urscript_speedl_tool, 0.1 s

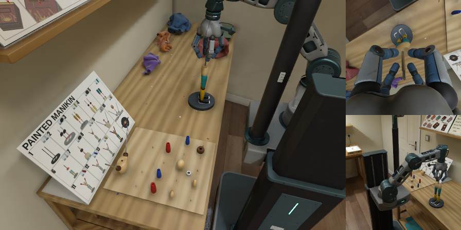R 149 484 913, -5 100 -1, -100 -5 -8, 39, tips 0 -29 158, 29 0 157, 0 29 157, -29 0 158. Base. Camera 758, 0 68 73, 100 0 0

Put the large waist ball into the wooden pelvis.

speedl(in_tool([-0.001, 0.001, -0.021, 0.03, 0.01, -0.39]), a=5)
rq_move(187)
set_thumb([0.000, 0.000, 0.000])
set_index([0.013, 0.000, 0.000])
set_middle([0.000, 0.014, 0.000])
set_ring([-0.013, 0.000, 0.000])
set_base([0.000, 0.000, 0.00])
